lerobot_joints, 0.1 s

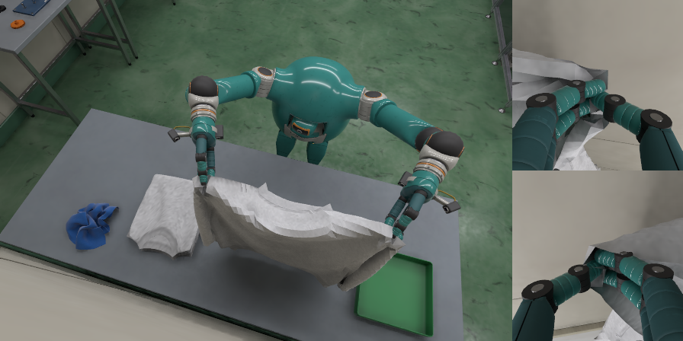R joints 131 59 -45 61 -110 59 15, 724 -189 649, 93 34 -15, -14 -5 -99, 0, tips 0 -3 141, 12 5 144, -12 8 145. L joints 134 64 -53 60 -100 55 11, 725 224 648, 93 -35 -14, 13 -5 99, 0, tips 0 1 141, 12 -1 142, -12 -7 145. Torso joints 405. Base. Camera 961 -3 1218, -45 -13 -88, -28 96 1
{"right_j1.pos": 131.4, "right_j2.pos": 59.0, "right_j3.pos": -44.8, "right_j4.pos": 60.9, "right_j5.pos": -109.6, "right_j6.pos": 59.3, "right_j7.pos": 14.5, "right_grip.pos": 0, "right_thumb_x.pos": 0.0, "right_thumb_y.pos": -3.2, "right_thumb_z.pos": 141.5, "right_index_x.pos": 11.5, "right_index_y.pos": 5.3, "right_index_z.pos": 143.8, "right_middle_x.pos": -11.5, "right_middle_y.pos": 8.0, "right_middle_z.pos": 144.7, "left_j1.pos": 133.7, "left_j2.pos": 64.5, "left_j3.pos": -52.8, "left_j4.pos": 59.8, "left_j5.pos": -100.0, "left_j6.pos": 54.9, "left_j7.pos": 10.6, "left_grip.pos": 0, "left_thumb_x.pos": 0.0, "left_thumb_y.pos": 1.5, "left_thumb_z.pos": 140.8, "left_index_x.pos": 11.5, "left_index_y.pos": -0.6, "left_index_z.pos": 142.5, "left_middle_x.pos": -11.5, "left_middle_y.pos": -7.4, "left_middle_z.pos": 145.3, "t1.pos": 405.4, "forward.pos": 0.0, "left.pos": 0.0, "turn_left.pos": 0.0}

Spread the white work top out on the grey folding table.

{"right_j1.pos": 129.3, "right_j2.pos": 56.9, "right_j3.pos": -44.9, "right_j4.pos": 57.5, "right_j5.pos": -111.2, "right_j6.pos": 53.2, "right_j7.pos": 12.7, "right_grip.pos": 0, "right_thumb_x.pos": 0.0, "right_thumb_y.pos": 13.7, "right_thumb_z.pos": 130.8, "right_index_x.pos": 11.5, "right_index_y.pos": -8.7, "right_index_z.pos": 136.7, "right_middle_x.pos": -11.5, "right_middle_y.pos": -8.6, "right_middle_z.pos": 136.4, "left_j1.pos": 131.3, "left_j2.pos": 62.1, "left_j3.pos": -52.5, "left_j4.pos": 56.3, "left_j5.pos": -101.1, "left_j6.pos": 48.9, "left_j7.pos": 8.5, "left_grip.pos": 0, "left_thumb_x.pos": 0.0, "left_thumb_y.pos": -13.3, "left_thumb_z.pos": 131.3, "left_index_x.pos": 11.5, "left_index_y.pos": 9.2, "left_index_z.pos": 136.9, "left_middle_x.pos": -11.5, "left_middle_y.pos": 10.8, "left_middle_z.pos": 136.0, "t1.pos": 405.5, "forward.pos": 0.0, "left.pos": 0.0, "turn_left.pos": 0.0}
